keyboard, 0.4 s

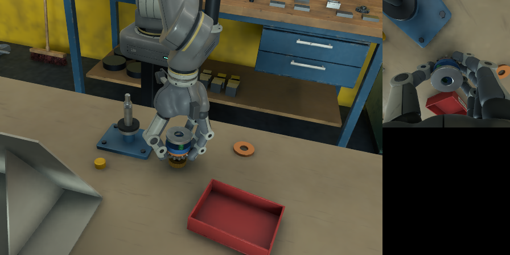R 9 518 630, 0 100 1, 87 0 49, 52, tips 0 -38 175, 30 22 177, 0 38 178, -30 22 178. Camera 565, 5 59 81, 100 -8 0

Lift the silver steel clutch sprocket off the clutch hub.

> d1 f16 s1 x15
